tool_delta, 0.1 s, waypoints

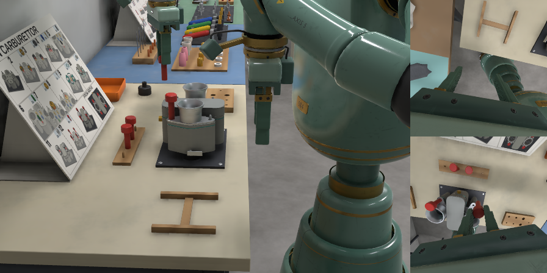R -97 331 1212, -1 100 0, -33 0 94, 24. L 90 335 801, 0 100 0, 6 0 100, 72. Base. Camera 529, 0 40 92, 100 1 0

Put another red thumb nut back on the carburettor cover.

R474486497500500476493 L500501500500500500500 B500500500
